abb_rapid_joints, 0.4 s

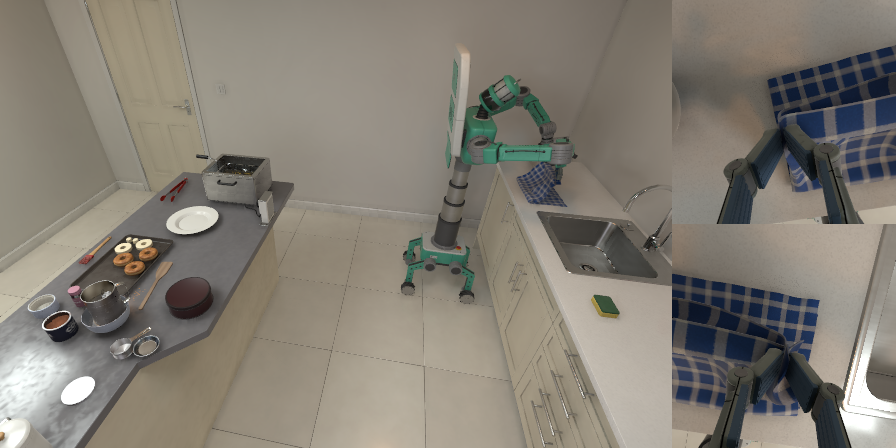R joints 107 29 73 107 -94 -74 78, 529 -129 160, 29 1 -96, 0 -100 -1, 5. L joints 115 23 64 105 -88 -66 80, 528 106 160, 29 0 -96, 0 -100 0, 4. Torso joints 401. Base. Camera -424 -2171 1107, -15 80 -58, 98 19 1
T_ROB_R: MoveAbsJ [107.4,29.0,73.2,106.6,-94.3,-73.7,78.1], vmax, fine, tool0;
T_ROB_R: g_MoveTo 4.8;
T_ROB_L: MoveAbsJ [115.3,22.7,63.6,105.1,-88.5,-65.8,80.3], vmax, fine, tool0;
T_ROB_L: g_MoveTo 3.7;
Set_torso [400.7];
Set_base [0.0,0.0,0.0];

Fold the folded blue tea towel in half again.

T_ROB_R: MoveAbsJ [107.8,29.3,73.2,107.6,-94.5,-73.9,78.8], vmax, fine, tool0;
T_ROB_R: g_MoveTo 0.0;
T_ROB_L: MoveAbsJ [115.8,22.9,63.6,106.1,-88.7,-65.9,81.1], vmax, fine, tool0;
T_ROB_L: g_MoveTo 6.0;
Set_base [-34.5,0.0,0.0];
